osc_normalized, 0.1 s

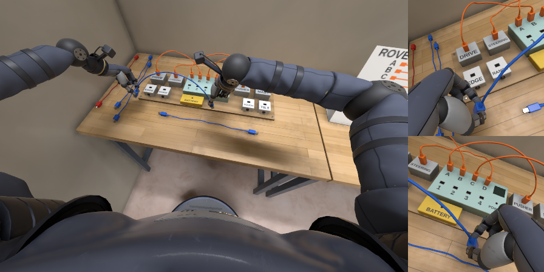R 535 11 876, -11 34 -93, 96 -19 -19, 2, tips 15 35 124, 17 61 125, 7 45 63, -10 43 56, -22 42 51. L 575 341 867, -19 -30 -93, -98 8 17, 4, tips 15 -33 124, 16 -60 125, 6 -44 64, -10 -43 57, -22 -41 52. Base. Camera 118 5 1298, 51 4 -86, 8 -100 0

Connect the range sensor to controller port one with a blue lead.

[0.025, 0.053, 0.011, 0.120, -0.020, -0.005, 1.00, 0.000, 0.000, 0.000, 0.000, 0.000, 0.000, 0.000, 0.000, 0.000, 0.000, 0.000, 0.000, 0.000, 0.000, 0.000, 0.004, 0.003, 0.009, -0.114, 0.023, 0.008, 1.00, 0.000, 0.000, 0.000, 0.000, 0.000, 0.000, 0.000, 0.000, 0.000, 0.000, 0.000, 0.000, 0.000, 0.000, 0.000, 0.000, 0.000, 0.000]
